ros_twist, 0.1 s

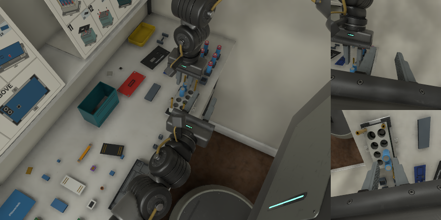R 442 -236 961, 0 1 -100, 99 12 0, 27. L 333 -142 1071, 12 -99 0, -99 -12 0, 40. Base. Camera 239 205 1585, 27 -43 -86, -83 -56 2

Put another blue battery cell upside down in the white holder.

right_twist: {linear: {x: -0.017, y: -0.085, z: 0.041}, angular: {x: 0.00, y: 0.00, z: 0.00}}
right_gripper: {position: 0.027}
left_twist: {linear: {x: 0.000, y: 0.000, z: 0.000}, angular: {x: 0.00, y: 0.00, z: 0.00}}
left_gripper: {position: 0.040}
cmd_vel: {linear: {x: 0.000, y: 0.000}, angular: {z: 0.00}}
